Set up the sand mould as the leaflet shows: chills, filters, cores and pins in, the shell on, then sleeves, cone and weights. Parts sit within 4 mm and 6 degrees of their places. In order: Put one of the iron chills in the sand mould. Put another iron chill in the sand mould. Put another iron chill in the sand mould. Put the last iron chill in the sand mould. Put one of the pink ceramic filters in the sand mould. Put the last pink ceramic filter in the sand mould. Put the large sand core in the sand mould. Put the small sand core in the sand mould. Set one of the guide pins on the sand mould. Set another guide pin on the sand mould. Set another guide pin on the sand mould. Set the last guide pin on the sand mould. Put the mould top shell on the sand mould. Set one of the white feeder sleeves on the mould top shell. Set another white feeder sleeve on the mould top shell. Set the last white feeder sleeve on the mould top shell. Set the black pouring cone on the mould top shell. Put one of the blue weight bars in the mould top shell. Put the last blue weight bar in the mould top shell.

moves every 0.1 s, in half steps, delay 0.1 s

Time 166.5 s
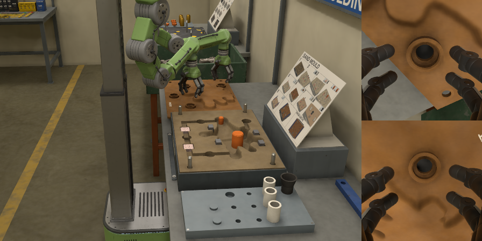C526 R514693734500600500415500553063t518461647i518539646m482539647r482461646e473650671 L562701811500600500415500553063t518539647i518461647m482461647r482539647e491639779

hold
hold
hold
hold
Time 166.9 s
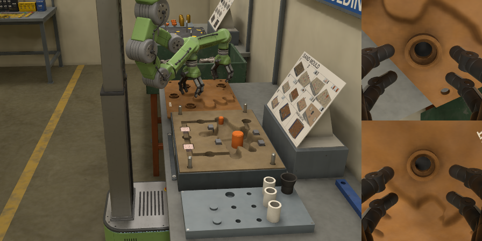C526 R515693733500600500415500553063t518461647i518539646m482539647r482461646e473650672 L562700810500600501415500553063t518539647i518461647m482461647r482539647e491639779

hold
hold
hold
hold
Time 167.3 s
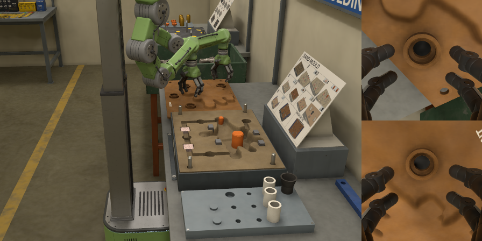C526 R514693734500600500415500553063t518461647i518539646m482539647r482461646e473650672 L562701811500600500415500553063t518539647i518461647m482461647r482539647e491640780

L499498496
hold
R499514499 L499506499
R497538500 L497520500
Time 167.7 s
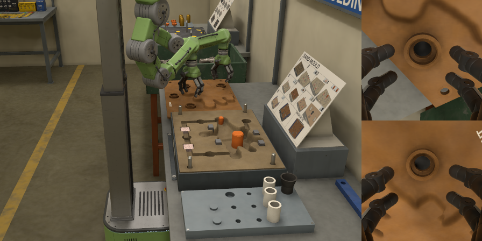C526 R515694734500600500415500553063t518461647i518539646m482539647r482461646e473650672 L562701810500600500415500553063t518539647i518461647m482461647r482539647e491640780

R496552498 L497524500
R497548497500498500500 L497514500
R497534497
hold
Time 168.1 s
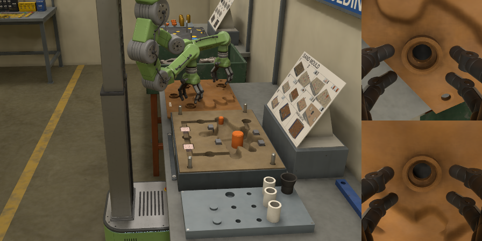C526 R514704734500600500415500553063t518461647i518539646m482539647r482461646e472653671 L562705811500600500415500553063t518539647i518461647m482461647r482539647e491641780

L497498497
hold
R499500499
R499504499 L499502499
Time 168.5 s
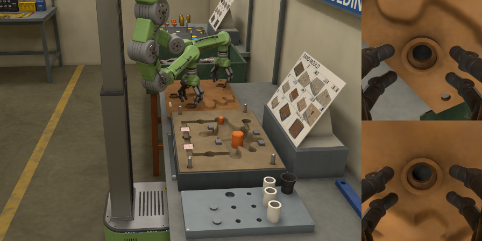C526 R514704734500600500415500553063t518461647i518539646m482539647r482461646e472653670 L562704810500600500415500553063t518539647i518461647m482461647r482539647e491641780

R499512499 L497512500
R499518499 L497518500
R499520499 L497520500
R499518499 L499516499
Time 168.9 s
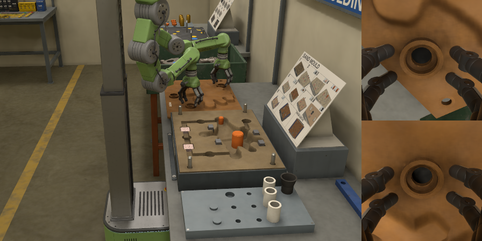C526 R514707734500600500415500553063t518461647i518539646m482539647r482461646e472654670 L562707811500600500415500553063t518539647i518461647m482461647r482539647e491641780

R499518499 L499516499
R497512500 L499510499
hold
L499500499
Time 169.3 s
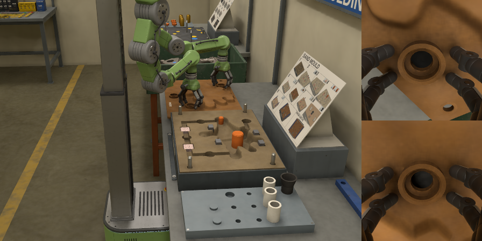C526 R514710734500600500415500553063t518461647i518539646m482539647r482461646e472655670 L562710811500600500415500553063t518539647i518461646m482461647r482539647e491642780

hold
Rm500501500
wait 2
R499502499
Lm500499500
hold
Rm500501500r500499500
hold
Rt500503500i500497500m500498500r500503500 Lt500497500i500503500m500503500r500497500
Rt500505500i500495500m500495500r500505500 Lt500495500i500505500m500505500r500495500
Rt500505500 Lt500495500
Rt500505500i500495500m500495500r500505500 Lt500495500i500505500m500505500r500495500
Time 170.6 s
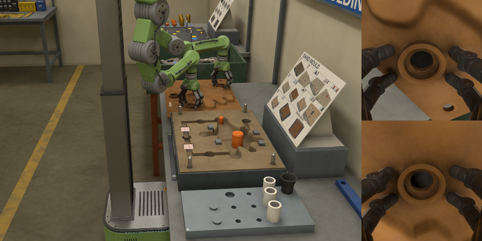C526 R514711734500600500415500553057t518464647i518538646m482537646r482462646e472655670 L562710811500600500415500553057t518536647i518463646m482463646r482537647e491642780

Rt500505500i500495500m500495500r500505500 Lt500495500i500505500m500505500r500495500
Rt500505500i500495500m500495500r500505500 Lt500495500i500505500m500505500r500495500
Rt500505500i500495500m500495500r500505500 Lt500495500i500505500m500505500r500495500
Rt501500500i500495500m500495500r500505500 Lt500499500i500505500m500505500r500495500
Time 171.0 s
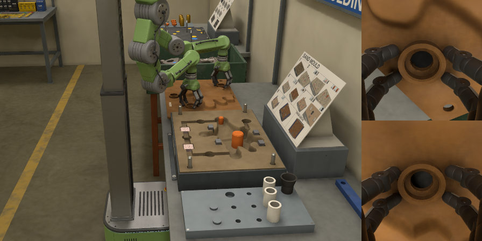C526 R514710734500600500415500553049t518469647i518534646m482533646r482467646e472655670 L562710811500600500415500553048t518531647i518467647m482468647r482532647e491642780

Rt500499500i500495500m500495500r500505500 Lt500501500i500505500m500505500r500495500
Ri500495500m500495500r500505500 Li500505500m500500499r500499500
Rt500501500i500499500m500499500r500501500 Lt500491498i500510498m500511498r500489498
Rt500516496i500480494m500479494r500521494 Lt500475492i500531488m500532488r500468488
Rt500530489i500461483m500461483r500540483 Lt500464484i500547475m500548475r500452474
Rt500538482i500449471m500449470r500551471 Lt500462482i500551471m500551471r500449471
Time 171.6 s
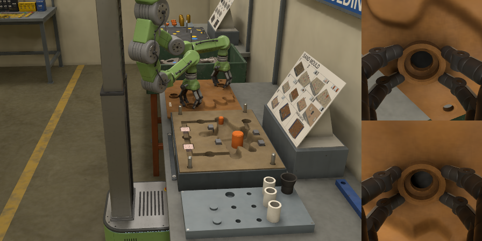C526 R514711734500600500415500553042t519471646i518529646m482529646r482471646e472655670 L562711811500600500415500553041t519528646i518471646m482472646r482528646e491642780

Rm500450471 Lm500550471
Rr500549472 Li500550472r500451472
hold
R499500499500502500500
hold
L499496499
R499490499501500501500 L499486499501498501500
R499478499504500504500 L499474499504498504500
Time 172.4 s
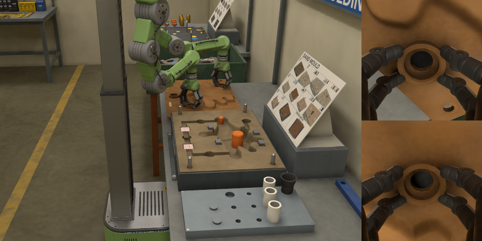C526 R514711734500600500415500553040t519473646i518528646m482528646r482473646e472655670 L562711811500600500415500553039t519527646i518472646m482472646r482527646e491642780

R499458499505502506500 L499452499505500506500
R499436499507502504500 L500430497505500506500
R496412498 L499408496
R496408498503500503500 L499404496
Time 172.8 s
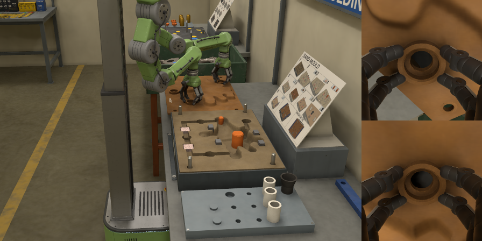C526 R515704734497600503415496553040t519473646i518528646m482528646r482473646e471654670 L562703811496600502415495553039t520527646i518472646m482473646r482527646e492640779

R499414501 L500410500
R499426501 L501422501
R500432503 L501430501
R499440501e505466509 L501436499e511480503
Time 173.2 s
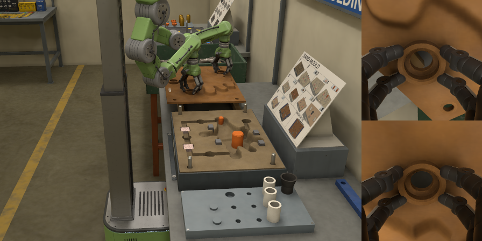C526 R514688734496600503415495552040t519473646i518528646m482528646r482473646e473649672 L562688811496600502415495553039t520527646i518472646m482473646r482527646e493635779

R499448499e505478506 L500446497e511484503
R497456497e508490509 L500454497e510482502
R496470498e507498510 L497468497e508484503
Re497468497 Le507490502
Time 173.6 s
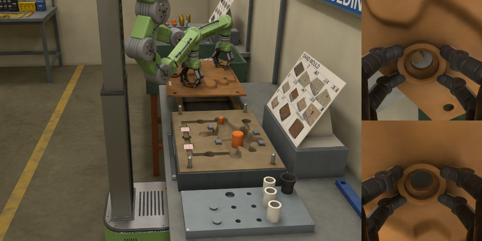C526 R515680734496600503415495552040t519473646i518528646m482528646r482473646e474645673 L562680811496600503415496553039t520527646i518472646m482473646r482527646e493632780

L497486500
Re496466493
hold
hold
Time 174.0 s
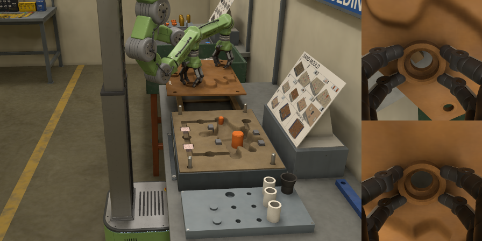C526 R515680734496600503415495552040t519473646i518528646m482528646r482473646e474646674 L562680811496600502415495553039t520527646i518472646m482473646r482527646e494631780

hold
B500495500
Lt498464482i501549472m501549471r501451471 B499487500
Li501549472m501549471r501451471 B498477500
Li501549472m501549471r501451471 B497468500
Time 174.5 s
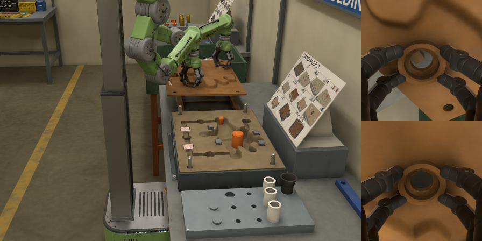C526 R515680732496600503415495552040t519473646i518528646m482528646r482473646e474646669 L562680809496600502415496553039t519527646i518472646m482472646r482527646e494631775

L496484487i501549472m501550471r501451471 B497460500
Ri501450471m501450471r501548472 Li501549472m501550471r501451471 B496452500
Ri501450471m501450471r501548472 Li501549472m501550471r501451471 B495445500
Ri501450471m501450471r501548472 Li501549472m501550471r501451471 B495440500
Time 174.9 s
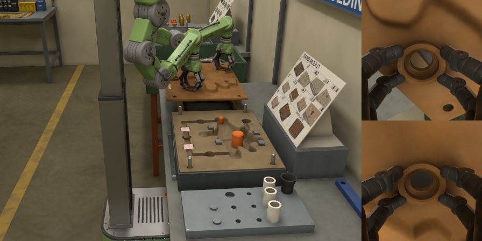C526 R514680713496600503415495552040t519473646i518528646m482528646r482473646e474646649 L562680789496600503415495553039t519527646i518472646m482472646r482527646e493631755

Ri501450471m501450471r501548472 Li501549472m501549471r501451471 B495437500
Ri501450471m501450471r501548472 Li501549472m501550471r501451471 B495434499
Ri501450471m501450471r501548472 Li502549472m501550471r502451471 B494432499
Ri502450471m502450471r502548472 Li502549472m502550471r502451471 B495432500
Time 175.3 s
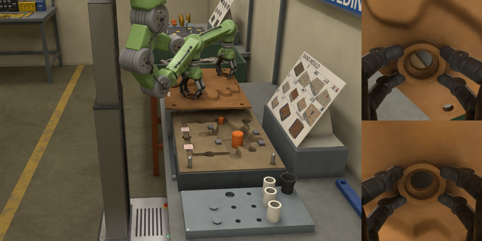C526 R514680686496600503415495553040t519473646i518528646m482527646r482473646e474646622 L562680763496600502415495553039t519527646i518472646m482472646r482527646e494631728

Rt498535483i502450471m502450471r502548472 Li502549472m502550471r502451471 B495433500
Ri502450471m502450471r502548472 Li502549472m502550471r502451471 B495435500
Ri502450471m502450471r502548472 Li502549472m502550471r502451471 B495439500
Ri502450471m502450471r502548472 Li502549472m502549471r502451471 B495445500
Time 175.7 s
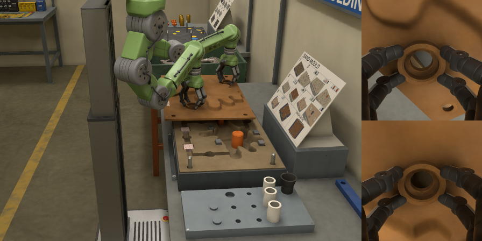C526 R514680658496600503415495553040t519472646i518528646m482528646r482473646e474646594 L562679734496600503415495553039t519527646i518472646m482472646r482527646e494631701

Ri502450471m502450471r502548472 Li502549472m502550471r502451471 B496452500
Ri502450471m502450471r502548472 Li502549472m502550471r502451471 B497459500
Ri502450471m502450471r502548472 Li502549472m502550471r502451471 B497468500
Ri502450471m502450471r502548472 Li502549472m502550471r502451471 B498477500
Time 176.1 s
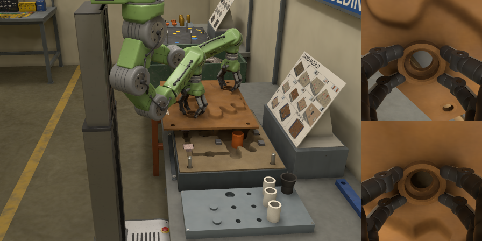C526 R514680639496600504415495553040t519472646i518528646m482528646r482473646e474646580 L562679716496600503415495553039t519527646i518472646m482472646r482527646e494631686

Ri502450471m502450471r502548472 Li502549472m502550471r502451471 B499486500
Ri502450471m502450471r502548472 Li502549472m502550471r502451471
Ri502450471m502450471r502548472 Li502549472m502550471r502451471
Ri502450471m502450471r502548472 Li502549472m502550471r502451471
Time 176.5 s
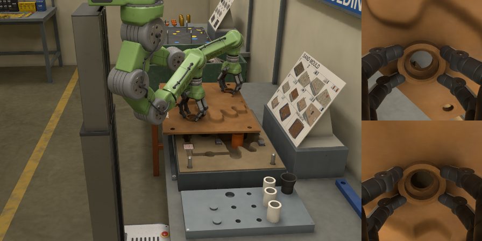C526 R514680632496600504415495553040t519472646i518528646m482528646r482473646e474646573 L562679709496600503415495553039t519527646i518472646m482472646r482527646e493631679

Ri502450471m502450471r502548472 Li502549472m502550471r502451471
Ri502450471m502450471r502548472 Li502549472m502550471r502451471
Ri502450471m502450471r502548473 Li502549472m502550471r502451471
Ri502450471m502450471r502548473 Li502549472m502550471r502451471
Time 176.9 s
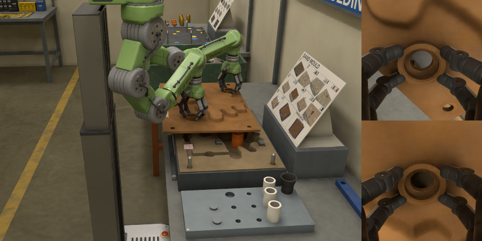C526 R514680634496600503415495553040t518472646i518528646m482528646r482473646e474646573 L562680711496600502415496553039t519527646i518472646m482472646r482527646e493631679

Ri502450471m502450471r502548473 Li502549472m502550471r502451471
Ri502450471m502450471r502548473 Li502549472m502550471r502451471
Ri502450471m502450471r502548473 Li502549472m502550471r502451471
R497486497500500500500i502450471m502450471r502548473 L497486497500500500500i502549472m502550471r502451471
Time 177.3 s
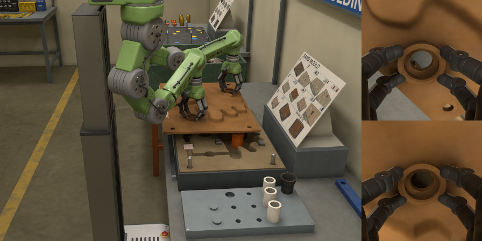C526 R514680633496600503415495553040t518472646i518528646m482528646r482473646e474646573 L562680710496600503415495553039t519527646i518472646m482472646r482527646e493631679

R501486486i502450471m502450471r502548473 L501484486i502549472m502550471r502451471
R504488472i502450471m502450471r502548473 L504486472i502549472m502549471r502451471
R510492455i502450471m502450471r502548473e488492481 L510488455i502549472m502549471r502451471
R518492443i502450471m502450471r502548473 L518486443i502549473m502550471r502451472
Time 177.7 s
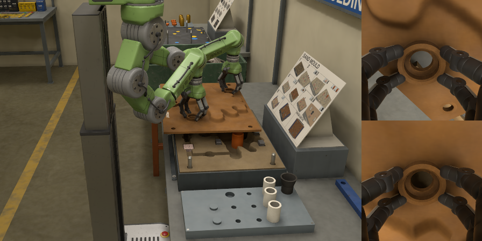C526 R515680630497600503415496553040t518473646i518528646m482528646r482473646e472645571 L563680707497600502415496553039t519527646i518472646m482472646r482528646e493631678

R522490433i502450471m502450471r502548473 L524486432i502549473m502550471r502451472
R522490427i502450471m502450471r502548473 L525488427i502549472m502549471r502451471
R524490426i502450471m502450471r502548473 L524488426i502549472m502550471r502451471
R524492426i502450471m502450470r502548472 L524488426i502549473m502550471r502451472
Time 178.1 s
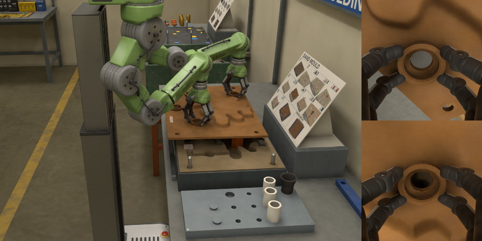C526 R520680618497600503415496553040t518473646i518528646m482528646r482473646e469644567 L568679695497600502415496553039t519527646i518472646m482472646r482527646e495630675

R524490426i502450471m502450471r502548473 L524488426i502549473m502550471r502451472
R524490426i502450471m502450471r502548473 L524488426i502549473m502550471r502451472
R522490433i502450471m502450471r502548473 L521488431i502549473m502550471r502451472
R519490438i502450471m502450471r502548473 L519486438i502549473m502550471r502451472
